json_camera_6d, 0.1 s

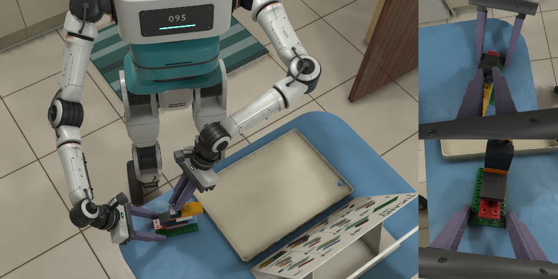R -151 261 1574, 69 25 67, 24 80 -55, 62. L -93 181 1498, -42 72 55, -58 -68 45, 15. Base. Camera 1462, 3 -57 -82
{"right": {"position": [-0.151, 0.261, 1.574], "rotation": [0.679, -0.543, -0.494, 0.241, 0.801, -0.548], "gripper": 0.062}, "left": {"position": [-0.093, 0.181, 1.498], "rotation": [-0.700, 0.127, -0.703, -0.577, -0.680, 0.452], "gripper": 0.015}, "base": [0.000, 0.000, 0.000]}

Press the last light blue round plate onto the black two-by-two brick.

{"right": {"position": [-0.152, 0.262, 1.576], "rotation": [0.683, -0.542, -0.490, 0.241, 0.801, -0.548], "gripper": 0.052}, "left": {"position": [-0.093, 0.184, 1.499], "rotation": [-0.700, 0.129, -0.703, -0.578, -0.681, 0.450], "gripper": 0.011}, "base": [0.000, 0.000, 0.000]}
